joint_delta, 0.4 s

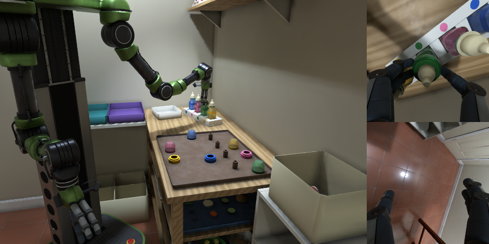R joints 14 -11 117 0 -103 0, 471 -320 830, 66 -17 -73, 71 -18 68, 126, tips 0 -75 146, 12 74 147, -12 74 147. L joints 73 33 78 -23 -79 -145, 228 832 931, -1 -1 -100, -34 94 0, 47, tips 0 31 145, 12 -33 147, -12 -32 147. Torso joints 618. Base. Camera 994 -642 1350, -51 80 -32, 84 54 0

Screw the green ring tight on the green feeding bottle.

Ri500500500m500500500 L500500500499500500512t500508500i500493500m500493500 B500500500
